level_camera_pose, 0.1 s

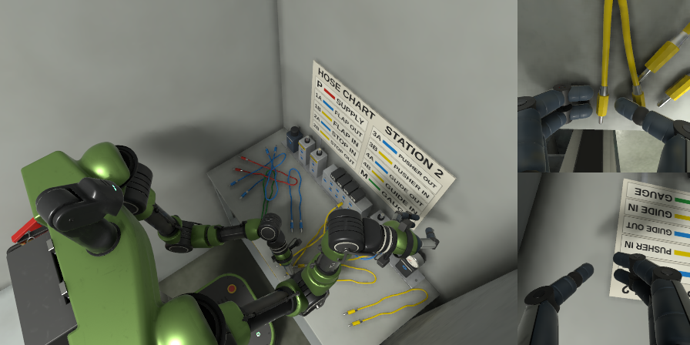R 317 785 306, 69 57 45, -65 21 73, 24, tips 0 -21 145, 12 20 147, -12 20 147. L -30 1275 368, 0 100 0, 49 0 -87, 23, tips 0 20 129, 12 -19 131, -12 -19 131. Base. Camera 1277, -8 85 52, 100 10 0
R579696327569557545435521573024t500500500i500500500m500500500 L492819342500600500549500413023t500500500i500500500m500500500 B500500500

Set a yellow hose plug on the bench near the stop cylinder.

L493819342500600500549500413018t500496500i500504500m500504500
